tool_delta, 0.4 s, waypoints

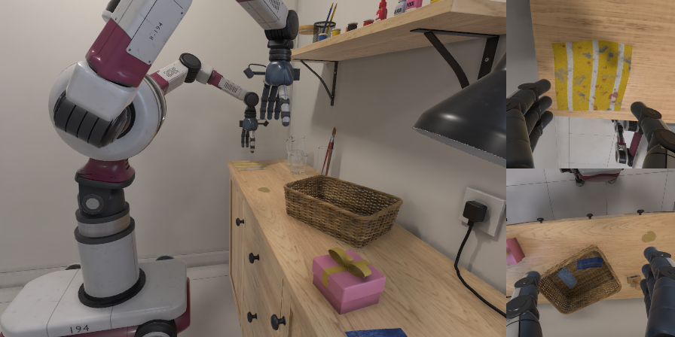R 69 80 798, 0 100 0, -22 0 98, 126, tips 0 -75 145, 23 74 147, 0 74 147, -23 74 147. L -10 290 1384, 0 100 0, 22 0 -98, 102, tips 0 62 146, 23 -58 147, 0 -58 147, -23 -58 147. Camera 391, 1 28 96, 100 -3 0

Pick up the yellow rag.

L500500519500500500475t500489499i500514500m500514500r500514500
